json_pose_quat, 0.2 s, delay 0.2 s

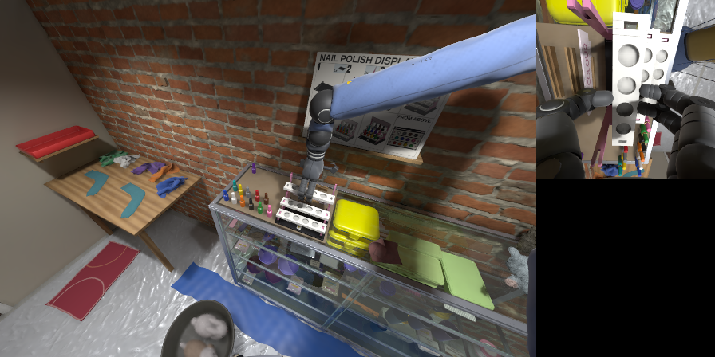R 669 -172 1240, -3 0 -100, -91 42 2, 36, tips 0 -30 158, 15 29 160, -15 29 160. Base. Head 0 40. Camera 144 -6 1769, 76 0 -65, 0 -100 0
{"arm": {"position": [0.669, -0.172, 1.240], "rotation": [0.012, 0.537, -0.844, -0.007], "gripper": 0.036, "thumb": [0.000, -0.030, 0.158], "index": [0.015, 0.029, 0.160], "middle": [-0.015, 0.029, 0.160]}, "base": [0.000, 0.000, 0.000], "head": [0.000, 0.701]}

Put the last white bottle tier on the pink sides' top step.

{"arm": {"position": [0.671, -0.174, 1.230], "rotation": [0.010, 0.537, -0.844, -0.006], "gripper": 0.022, "thumb": [0.000, -0.026, 0.157], "index": [0.015, 0.026, 0.159], "middle": [-0.015, 0.026, 0.159]}, "head": [0.002, 0.701]}
